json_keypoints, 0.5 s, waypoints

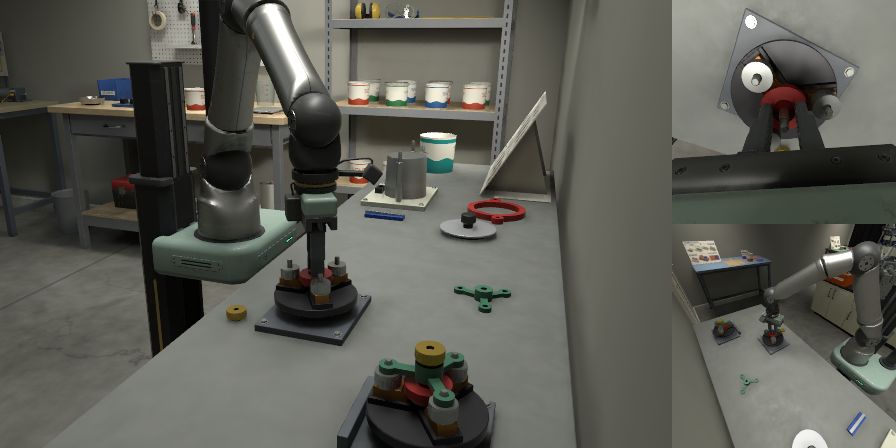R 396 -358 938, 0 0 -100, 50 -87 0, 23. Base. Camera 697 -1136 1271, -31 90 -30, 94 33 0
{"arm": {"points": [395.7, -357.9, 1057.5, 385.1, -339.8, 937.4, 406.7, -377.0, 937.6]}, "base": [0.0, 0.0, 0.000]}

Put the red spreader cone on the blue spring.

{"arm": {"points": [395.8, -357.6, 1056.7, 381.4, -332.9, 936.6, 410.5, -383.2, 936.8]}, "base": [0.0, -0.1, 0.000]}
